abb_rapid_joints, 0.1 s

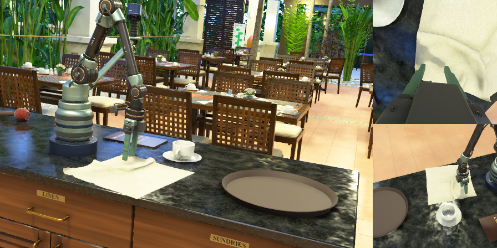R joints 1 17 143 26 -5, 239 -5 28, -10 0 -99, 6 -100 -1, 50. Camera 968 -1354 492, -35 91 -21, 92 37 8
MoveAbsJ [1.1,16.9,143.1,25.9,-4.8], vmax, fine, tool0;
g_MoveTo 50.0;

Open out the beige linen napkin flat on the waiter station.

MoveAbsJ [1.2,18.2,142.8,24.9,-4.8], vmax, fine, tool0;
